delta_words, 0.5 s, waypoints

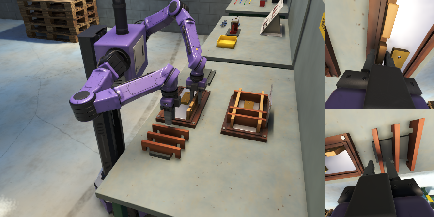R 12 663 933, 1 100 0, -34 0 -94, 36. L 150 715 1170, 0 100 0, -94 0 35, 30. Base. Camera 765, -2 55 84, 100 3 0

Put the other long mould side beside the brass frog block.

R right 0 L right 1 up 49 away 10 open 1 B500500500
